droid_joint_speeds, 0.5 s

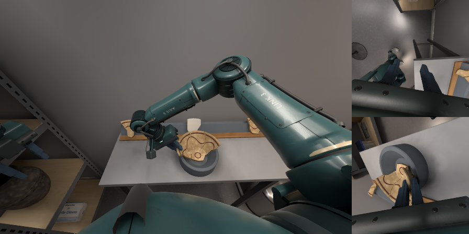R joints 98 5 -120 92 -79 98 -86, 382 -107 96, -14 -60 -79, 15 78 -61, 7. L joints -36 110 37 121 -76 81 -78, 366 330 212, 0 -1 -100, 87 -49 0, 47. Torso joints 449. Base. Head -15 42. Camera 110 -22 534, 72 -19 -67, -26 -97 0

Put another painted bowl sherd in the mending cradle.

[-0.06, 0.00, -0.04, -0.04, -0.05, -0.04, -0.01, 1.00, 0.00, 0.00, 0.00, 0.00, 0.00, 0.00, 0.00, 0.58, 0.000, 0.000, 0.000, 0.000, 0.00, 0.00]
